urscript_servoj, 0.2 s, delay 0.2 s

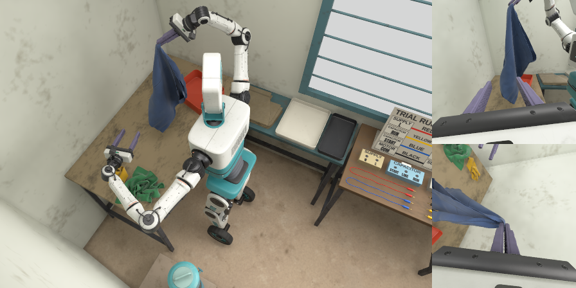R joints -25 135 89 85 116 -82 -65, 447 -163 1516, 73 41 -55, 49 25 84, 4. L joints 80 86 -72 108 -16 56 -73, 443 212 1226, 26 -95 -17, -96 -27 -1, 70. Torso joints 405. Base. Camera -423 773 2596, 28 -44 -85, -88 -48 -4
servoj([-0.4379, 2.3592, 1.5483, 1.4804, 2.0267, -1.4311, -1.1384]) # right
rq_move(247) # right
servoj([1.3955, 1.4969, -1.2501, 1.8767, -0.2850, 0.9706, -1.2769]) # left
rq_move(115) # left
set_torso([0.405])
set_base([0.000, 0.000, 0.0000])

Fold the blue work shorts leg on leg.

servoj([-0.4457, 2.3634, 1.5733, 1.4781, 2.0501, -1.4640, -1.3304]) # right
rq_move(255) # right
set_base([0.000, 0.000, 0.0004])
